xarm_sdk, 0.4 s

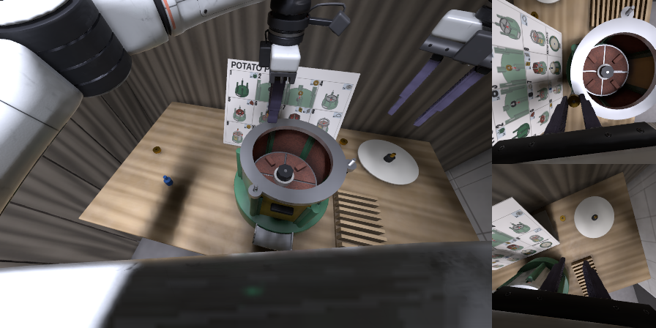R 427 -389 278, 0 0 -100, -73 -68 0, 44. L 493 -93 237, 0 0 -100, -99 13 0, 29. Base. Head -3 56. Camera 140 -3 524, 56 -3 -83, -5 -100 0
right.set_servo_cartesian([426.5, -388.8, 277.6, -179.9, 0.1, -46.8])
right.set_gripper_position(293)
left.set_servo_cartesian([493.5, -92.7, 237.2, 180.0, 0.1, -97.4])
left.set_gripper_position(194)
base.move(0.0, 0.0, 0.0)
head.move(-3.0, 56.0)

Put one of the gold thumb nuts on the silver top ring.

right.set_servo_cartesian([427.0, -389.1, 277.1, -179.9, 0.2, -46.9])
left.set_servo_cartesian([494.5, -93.7, 235.1, 179.9, 0.1, -147.5])
left.set_gripper_position(8)
head.move(-2.9, 55.9)
